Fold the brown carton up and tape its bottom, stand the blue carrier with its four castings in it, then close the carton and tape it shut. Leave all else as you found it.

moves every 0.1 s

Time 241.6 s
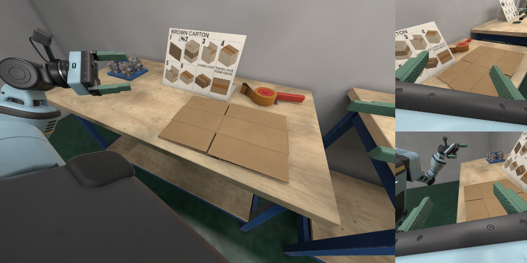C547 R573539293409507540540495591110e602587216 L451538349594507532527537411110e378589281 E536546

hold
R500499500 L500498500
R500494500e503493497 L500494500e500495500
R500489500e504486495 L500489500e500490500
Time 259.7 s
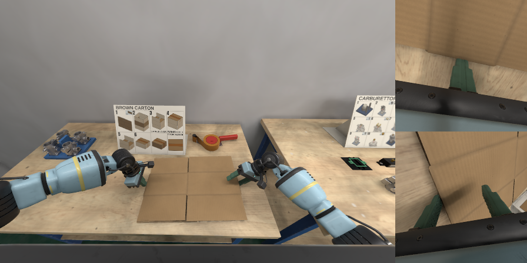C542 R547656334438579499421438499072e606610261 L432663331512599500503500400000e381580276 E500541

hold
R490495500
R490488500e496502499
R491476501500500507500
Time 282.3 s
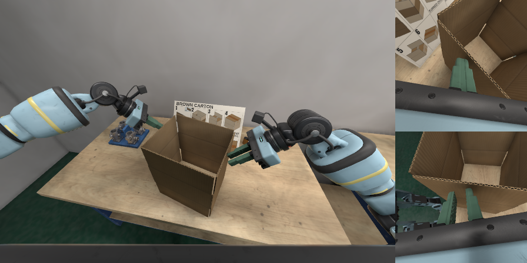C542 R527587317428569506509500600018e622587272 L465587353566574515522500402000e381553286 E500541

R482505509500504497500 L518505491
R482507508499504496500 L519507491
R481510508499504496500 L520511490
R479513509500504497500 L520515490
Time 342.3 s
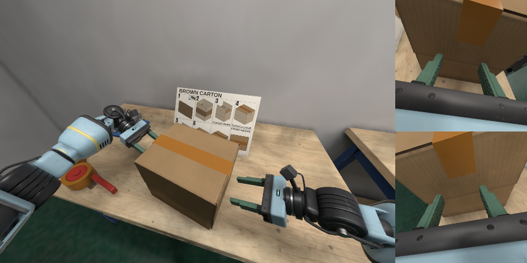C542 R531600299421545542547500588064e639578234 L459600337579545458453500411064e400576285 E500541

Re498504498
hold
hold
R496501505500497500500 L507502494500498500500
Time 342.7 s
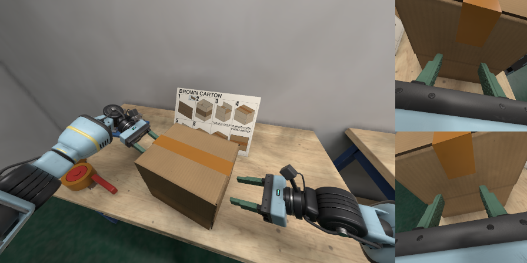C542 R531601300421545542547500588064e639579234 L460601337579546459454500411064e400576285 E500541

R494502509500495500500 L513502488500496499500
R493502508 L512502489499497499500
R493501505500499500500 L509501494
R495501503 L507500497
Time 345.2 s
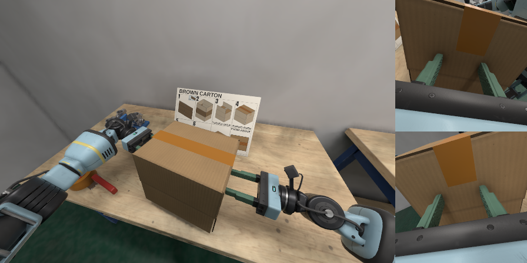C542 R526595303409511541542516589064e637583233 L465595333590510457459484410064e401585281 E500541

R496484502484501509500 L510484496482501507500
R496486503483500509500 L509486496482501507500
R497489504483500510500 L509489496482501507500
R497491503483501510500 L509490496482500507500
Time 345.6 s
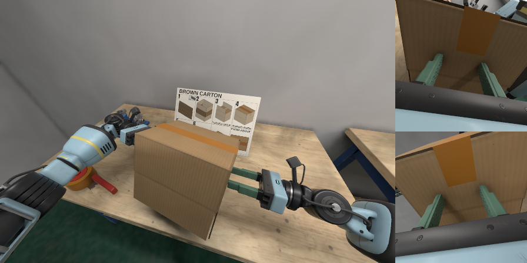C542 R526588303408508539538544581064e638581235 L465589333589508455462456418064e401582283 E500541

R496494503483501510500 L509494495482500507500
R496497503483501509500 L509497495482501506500
R496500503483501509500 L509500495482501506500
R496501503483502509500 L509500495482501507500
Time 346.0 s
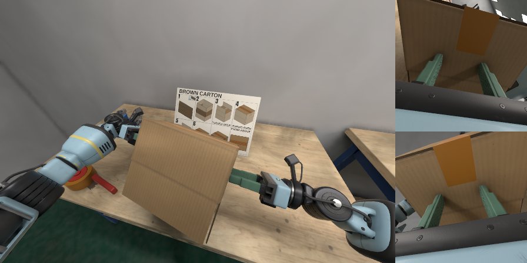C542 R526586304408504539531568567064e638582234 L465587333589504455469432433064e400581283 E500541

R496502503483502509500 L509500495482500507500
R496502503483502509500 L510500495482500506500
R496503503483502509500 L509500496481500506500
R496503503483502508500 L509500496482500506500
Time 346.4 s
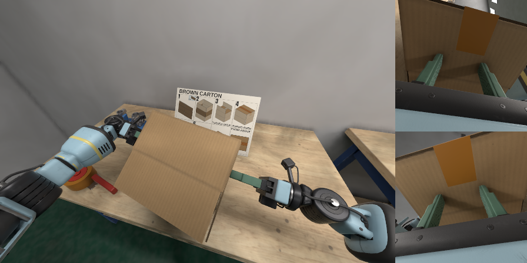C542 R526586304409500541521586547064e637584233 L465588333590503456480414453064e399580283 E500541

R496504503482502508500 L509501496482499506500
R496505502482502508500 L510501496481499505500
R496506502482502508500 L510502496482499505500
R496507502482502507500 L510502496482499506500
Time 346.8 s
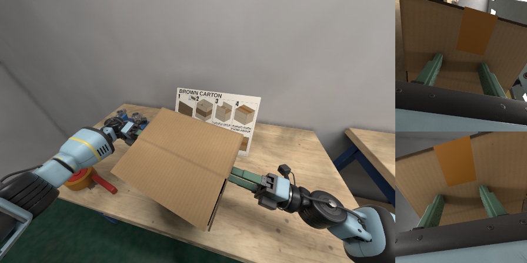C542 R526588304410498543509597523064e636586232 L465589333591502459491403477065e398580282 E500541

R495507502482502507500 L509503496482499506500
R495508502482502507500 L509503496482498505500
R495509502481502507500 L510504497482498505500
R496509501481502506500 L510503497482498506500
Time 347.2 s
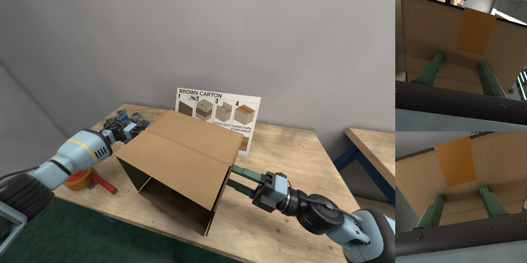C542 R526590305412498547497600498065e636587231 L465592333592502462504400503065e396580281 E500541

R496509501481502506500 L510502497482498506500
R495509502481502506500 L510502496482498506500
R495509501480502505500 L510502496482498506500
R495509501480502505500 L510502497482497506500
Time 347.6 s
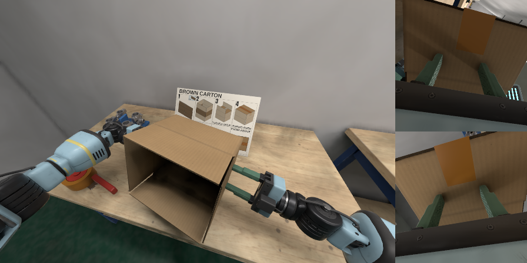C542 R526592305414500551484595472065e636586231 L465594333593506464517406529065e394579280 E500541

R495510501481501505500 L511502497482497506500
R495510501481501504500 L511502497482497506500
R495510500480501504500 L511502498483497506500
R494510500480501504500 L511502498483497506500
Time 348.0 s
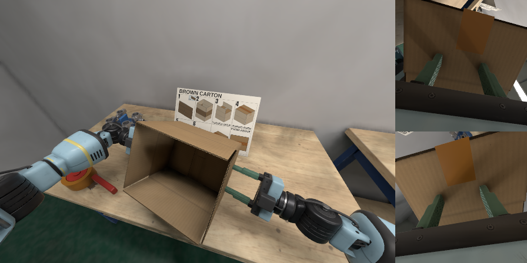C542 R527595305415505553473582449065e636585232 L464597334594511466528419551066e393577280 E500541

R494511500480500504500 L511503498482497506500
R494511499480500504500 L511503498482497507500
R494511499480500504500 L512504498482497507500
R493511498480499504500 L511505498483496507500
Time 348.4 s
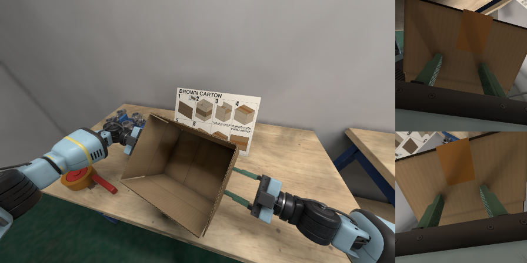C542 R527598306417511554463562430065e637583234 L464600334592516465537439570066e393575281 E500541

R493512498480498504500 L511507498483496507500
R492513498480498504500 L511508499483497508500
R492515498480498504500 L512511499483497508500
R492519498481497504500 L512515499483496509500
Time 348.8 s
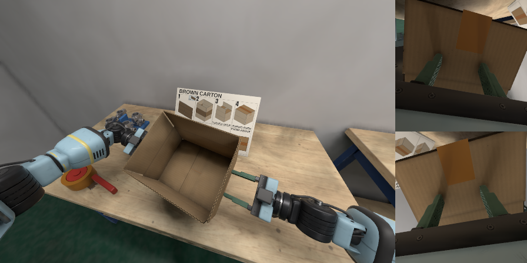C542 R527603306417519552457536417065e638579237 L464604334590522463543464583066e394574282 E500541

R492522498481497504500 L512519498484497509500
R491523497481497505500 L512522499484497509500
R491522497483497504500 L512522499486497508500
R490518497487496503500 L511518499489497506500
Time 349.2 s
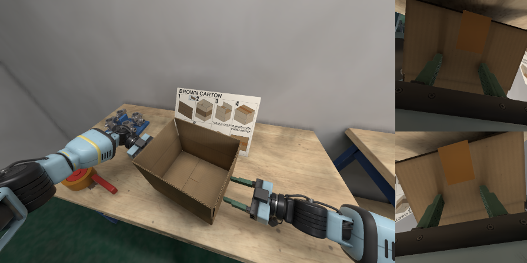C542 R528613306416526547454510412065e638578240 L464614333587527459545490589066e400575285 E500541

R489512497491496503500 L511513499492497504500
R489507497494496502500 L511508499495497503500
R489503497497495502500 L511505499497497501500
hold
